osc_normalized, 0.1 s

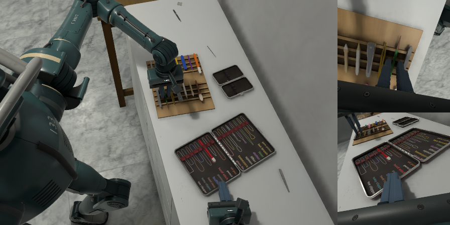R 536 100 818, -19 90 -39, 98 21 1, 0. L 314 401 826, 0 1 -100, -93 -36 0, 12. Base. Camera 422 -244 1747, -8 52 -85, 99 16 1

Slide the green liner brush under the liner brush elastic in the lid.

[0.000, 0.000, 0.000, 0.000, 0.000, 0.000, 1.00, -0.002, -0.006, -0.024, 0.000, 0.000, 0.000, 0.78, 0.000, 0.000, 0.000]
